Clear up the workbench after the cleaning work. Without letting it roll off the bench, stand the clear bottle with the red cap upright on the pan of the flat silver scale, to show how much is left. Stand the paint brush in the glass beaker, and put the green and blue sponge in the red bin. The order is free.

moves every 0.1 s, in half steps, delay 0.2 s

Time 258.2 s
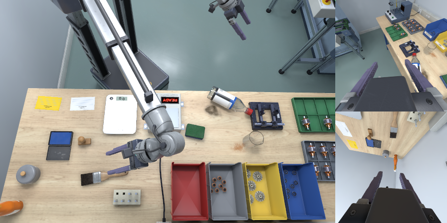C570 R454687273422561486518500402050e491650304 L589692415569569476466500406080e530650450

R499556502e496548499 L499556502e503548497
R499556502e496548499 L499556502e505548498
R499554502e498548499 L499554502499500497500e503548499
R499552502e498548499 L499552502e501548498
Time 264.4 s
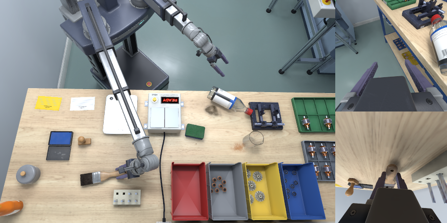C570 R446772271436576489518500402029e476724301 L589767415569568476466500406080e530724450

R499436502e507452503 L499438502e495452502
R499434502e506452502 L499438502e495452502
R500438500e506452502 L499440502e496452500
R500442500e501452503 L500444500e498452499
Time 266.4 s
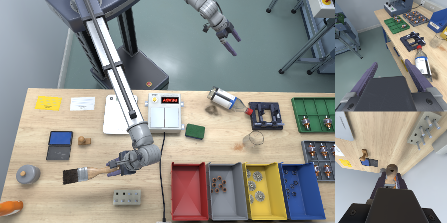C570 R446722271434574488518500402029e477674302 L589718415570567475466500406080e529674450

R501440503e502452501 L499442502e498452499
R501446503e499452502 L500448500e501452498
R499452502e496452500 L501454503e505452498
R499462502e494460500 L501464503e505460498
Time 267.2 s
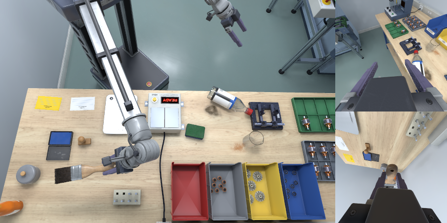C570 R446706271436576488518500402029e476658302 L589701415569568475466500406080e530658450

hold
R524496514500496500500
R553496528500492500500
R587498546498486499500
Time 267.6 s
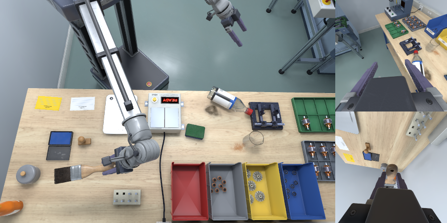C570 R446706271436576488518500402029e477659302 L589702415569568475466500406080e530659450

R605500555495484496500
R615504561494484493500 L501496503
R620506561494484489500
R621510559493484486500
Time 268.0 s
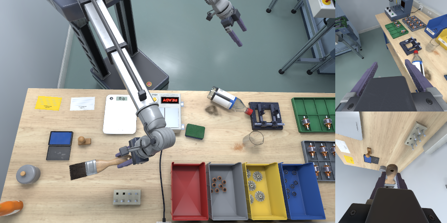C570 R464707280438576481527498404029e492659316 L589702415569568475466500406080e530659450

R621512559491486484500 L499498502
R621516557490488481500
R625516554490488477500
R624516550490492472500
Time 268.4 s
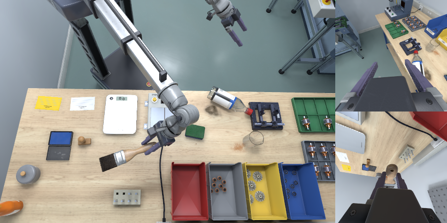C570 R488709292448581471536490407029e507658332 L589701415569568476466500406080e530658450

R628516547489494468500
R629514543490496466500
R632514542491498464500
R633512538494502461500
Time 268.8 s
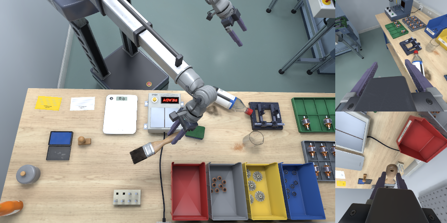C570 R517713303469587462537474411029e518658345 L589701415569568475466500406080e530658450

R635510535496506457500
R636506531496508455500
R639502530498510452500
R638496525500512451500
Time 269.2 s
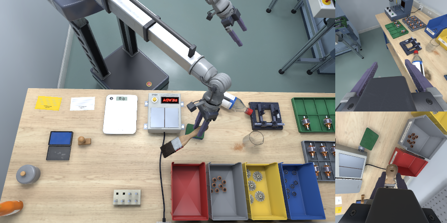C570 R540715309490591459527463411029e529658352 L589701415569568475466500406080e530658450

R640490522504516448500
R638484517507520445500
R639478515510522444500
R632470510512524444500
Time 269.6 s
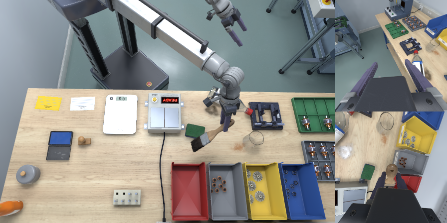C570 R572714314521589460500459409029e539658355 L589701415569568475466500406080e530658450

R625464505514524443500
R617458498519526443500
R608454494520526445500
R588456490517524453500
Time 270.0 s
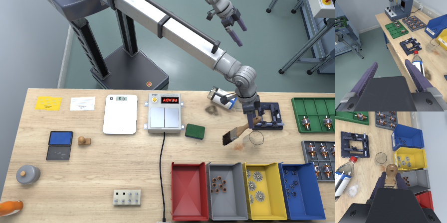C570 R595710316545581463475471407029e548658354 L589701415569568475466500406080e530658450

R566460490516520461500
R544468492512514470500
R529476492508510480500
R512486496504506489500
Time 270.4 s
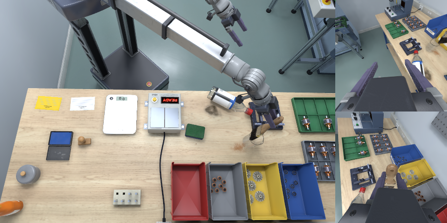C570 R612702314562570464455494411029e553658352 L589701415569568475466500406080e530658450

hold
R497496501
hold
hold
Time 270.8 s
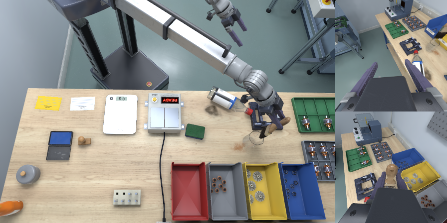C570 R614700313565566464452500412029e553658352 L589701415569568475466500406080e530658450

hold
R494496493
R489496489
R489496491
hold
R497496501
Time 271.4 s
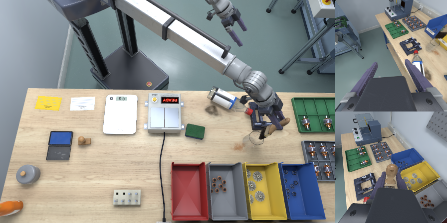C570 R613700312566566464452500412029e552658350 L589701415569568475466500406080e530658450

hold
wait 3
R499504502e498508499 L497506501e500508500
R499516502e498522499 L499518502e500522500
R497532501e498536499 L499534502e500536500
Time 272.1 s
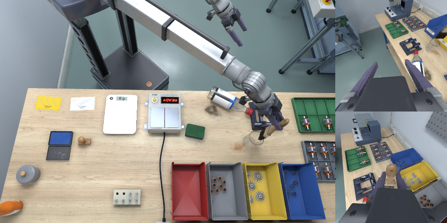C570 R613700312566566464452499412029e552659350 L589701415569568475466500406080e530659450

R497546501e501544498 L499548502e503544499
R498558499e504548495 L497558501e506548496
R500556500e504548495 L497558501e505548498
R499552502499500497500e503548499 L499554502e503548497
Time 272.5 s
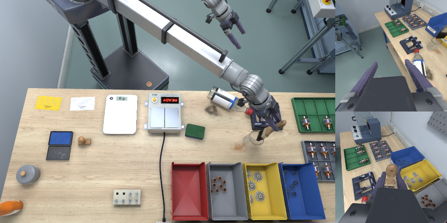C570 R613709312565567464452499412029e552667350 L589711415568569476466500406080e530667450

R497550503e500548500 L499552502e503548499
R497550501e500548500 L497552501e501548498
R497550501e500548500 L497552501e501548498
R499550502e500548500 L497550501e501548498
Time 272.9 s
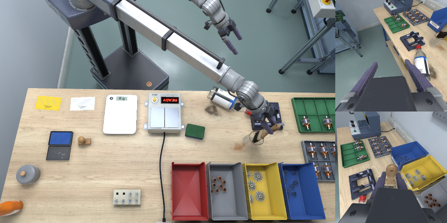C570 R613718312565567464452500412029e553677350 L589720415568570476466500406080e531677450

R499550502e500548500 L499550502e501548498
R499546502e500548500 L500546500e500548500
R497534501e495544502 L500536500e496544500
R497518501e495528502 L497520501e496528500
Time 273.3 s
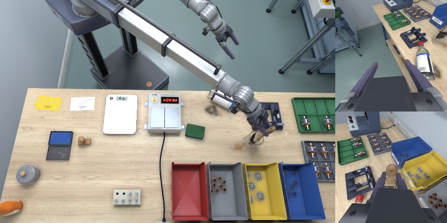C570 R613728312565567464452500412029e553687350 L589729415568569476466500406080e530687450

hold
hold
hold
hold
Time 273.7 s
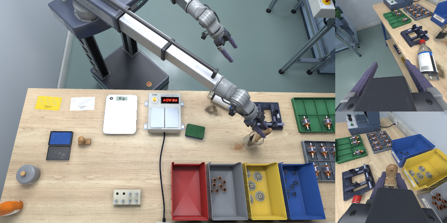C570 R613732312566566464452500412029e552690350 L589733415569568475466500406080e530690450

hold
R499498502 L499500502
R499500502
R499502502 L499504502
R498504499 L498504499
R497504501 L498506499
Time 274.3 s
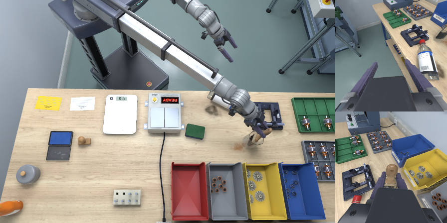C570 R613732312566566464452500412029e552691350 L589734415569568475466500406080e530691450

R497506501 L497506501
R499506502 L499508502
R499506502 L499508502
R497496501e500500500 L499496502e500500500
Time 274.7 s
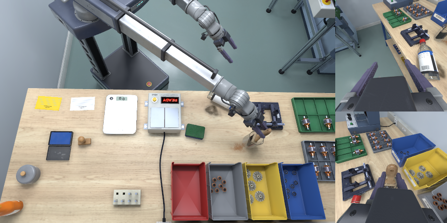C570 R613734312566566464452500412029e552693350 L589735415569568475466500406080e530693450

hold
L500494500
hold
L497498501
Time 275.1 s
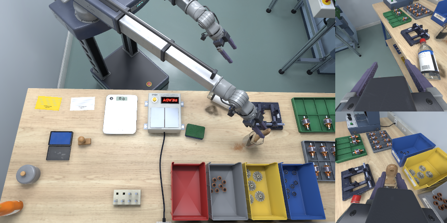C570 R613734312566566464452500412029e552692350 L589736415569568475466500406080e530692450

R499498502500500500521
hold
hold
hold
hold
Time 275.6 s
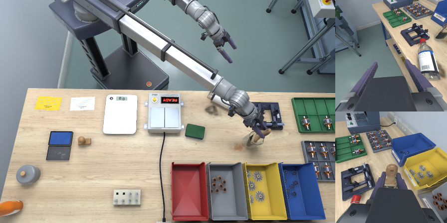C570 R613734312566566464452500412033e552693350 L589736415569568475466500406080e530693450

hold
hold
R490496504
R480496511
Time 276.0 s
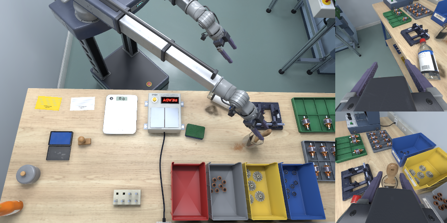C570 R613734312566566464452500412050e552693350 L589736415569568475466500406080e530693450

R464496520
R453496526
R450498527
R455498525
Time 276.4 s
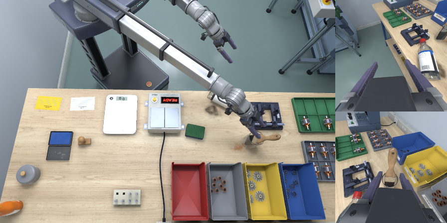C570 R607734315566566464452500412050e546693354 L589736415569568475466500406080e530693450

R470498516
hold
R497498501
hold
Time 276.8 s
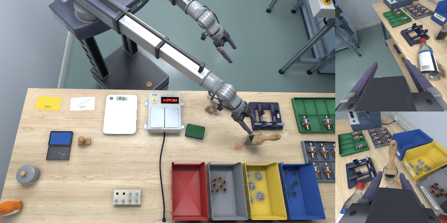C570 R601734318566566464452500412050e540693357 L589736415569568475466500406080e530693450

hold
R476502506499494504530
R449508508496486509500
R418512512495478513500
R399512515495474513500
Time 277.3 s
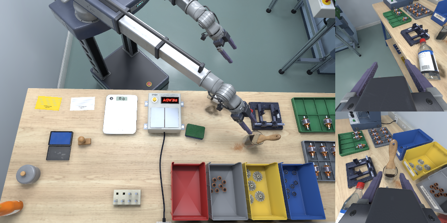C570 R598735319565567465454498411050e536693357 L589736415569568475466500406080e530693450

R389512518495474513500
R387510519494474510500
R387508517494478509500
R388506515495482507500
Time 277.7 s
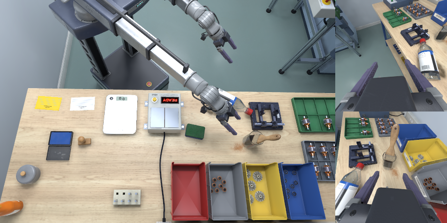C570 R575738322565572474473490404080e517693356 L589736415569568475466500406080e530693450

R388504515496488505500
R392502512497492503500
R404502509499498504500
R420500507499502502500
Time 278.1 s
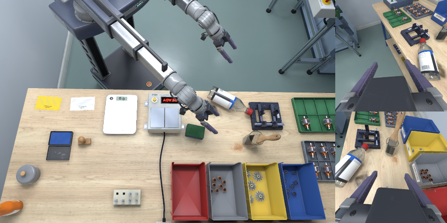C570 R553739325564574478482487402080e497693357 L589735415569568475466500406080e530693450

R440500504
R459498501500504500500
R478498500
hold
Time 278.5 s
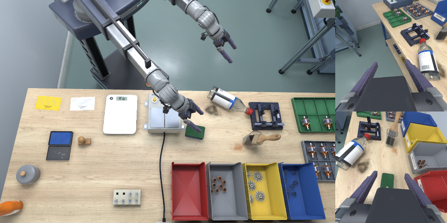C570 R541739325563574477481486403080e486693360 L589735415569568475466500406080e530693450

hold
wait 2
R499500502
R499508502e500510500 L500508500e500510500
R499522502e500524500 L500522500e500524500
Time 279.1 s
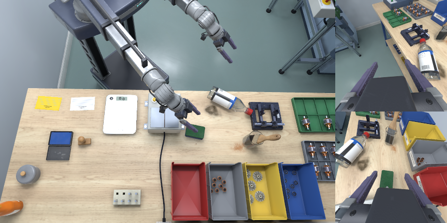C570 R539739325563574477480486403080e485693360 L589735415569568475466500406080e530693450

R500538500e500538500 L500538500e500538500
R500552500e503546497 L499552502e503546499
R500562500e508550497 L499562502e508550497
R499558502e505548498 L499560502e505548498
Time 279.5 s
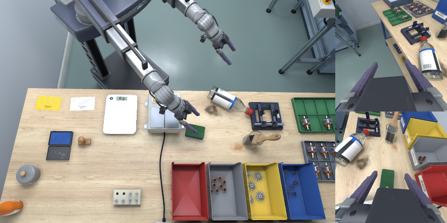C570 R539746325563574477480486403080e485699360 L589742415568569476466500406080e530699450

R499554502e503548499 L500554500e503548499
R499554502e500548500 L499554502e501548498
R500554500e501548498 L499552502e500548500
R500546500e497548501 L499546502e497548501
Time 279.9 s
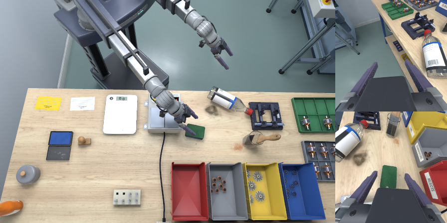C570 R539757325562575477481487403080e485709360 L589753415568570476466500406080e531709450

R500532500e494542504 L500532500e495542502
hold
hold
R499496502
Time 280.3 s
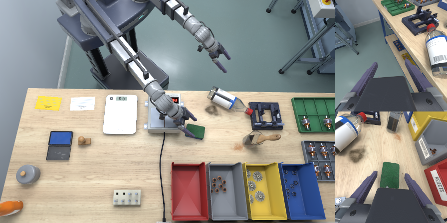C570 R539764325563574477480486403080e485717360 L589760415569568475466500406080e530717450

hold
hold
R505510498501500509500
R511522494502502516500
R516530491504502523500
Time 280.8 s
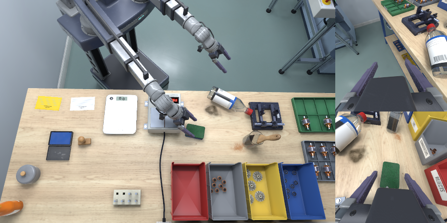C570 R539764325562575477481486403080e486717360 L589760415569568475466500406080e530717450

R516532493507504526500
R511532494506504528500
R508528497505504526500
R503522497505504526500
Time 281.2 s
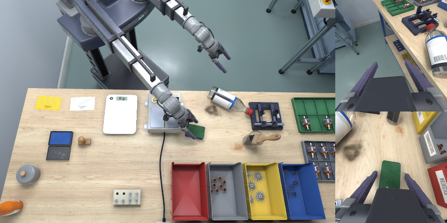C570 R542770324550584478481486403080e497717356 L589760415569568475466500406080e530717450

R499518497504504521500
R498512499504502517500
R497508501502502512500
hold
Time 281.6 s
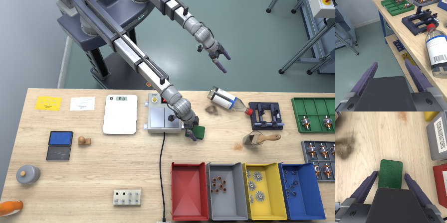C570 R543775323534592480481486403080e505717354 L589760415569568475466500406080e530717450

R500500500501500503500
hold
R500498500500500500466
hold
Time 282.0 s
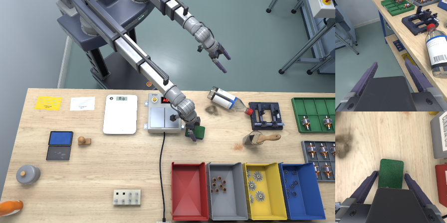C570 R543775323531593481481486403080e507717354 L589760415569568475466500406080e530717450

hold
hold
hold
hold
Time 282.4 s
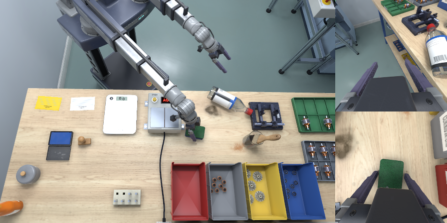C570 R543775323531593481481486403065e507717354 L589760415569568475466500406080e530717450

hold
hold
hold
hold
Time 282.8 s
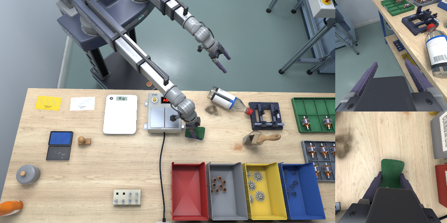C570 R543775323531593480481486403047e507717354 L589760415569568475466500406080e530717450

R499494502 L499494502
R499484502e500486500 L499484502e500486500
R500468500e500470500 L499468502e500470500
R498452499e497458501 L500452500e497458501
R498438499e494452504 L500438500e495452502
R499436502e493452506 L498436499e495452502
